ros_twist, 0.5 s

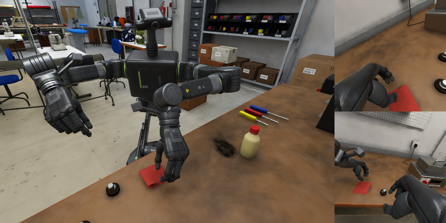R 651 -87 163, -10 43 -89, 90 42 10, 17, tips 15 24 125, 15 70 126, 6 44 74, -10 40 66, -22 40 59. L 687 133 52, 12 -27 -96, -81 -58 7, 30, tips 15 -24 124, 24 -69 126, 6 -70 125, -10 -40 66, -21 -38 59. Camera 1030 183 451, -87 -9 -49, -10 99 1

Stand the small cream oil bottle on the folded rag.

right_twist: {linear: {x: 0.000, y: 0.000, z: 0.000}, angular: {x: 0.00, y: 0.00, z: 0.00}}
right_gripper: {position: 0.017}
right_thumb: {thumb_x: 0.000, thumb_y: 0.000, thumb_z: 0.000}
right_index: {index_x: 0.000, index_y: 0.000, index_z: 0.000}
right_middle: {middle_x: 0.000, middle_y: 0.000, middle_z: 0.000}
right_ring: {ring_x: 0.000, ring_y: 0.000, ring_z: 0.000}
right_little: {little_x: 0.000, little_y: 0.000, little_z: 0.000}
left_twist: {linear: {x: -0.041, y: 0.077, z: 0.134}, angular: {x: 0.23, y: 0.10, z: -0.21}}
left_gripper: {position: 0.030}
left_thumb: {thumb_x: 0.000, thumb_y: 0.000, thumb_z: 0.000}
left_index: {index_x: 0.000, index_y: 0.000, index_z: 0.000}
left_middle: {middle_x: 0.000, middle_y: 0.000, middle_z: 0.000}
left_ring: {ring_x: 0.000, ring_y: 0.000, ring_z: 0.000}
left_little: {little_x: -0.001, little_y: -0.002, little_z: 0.000}
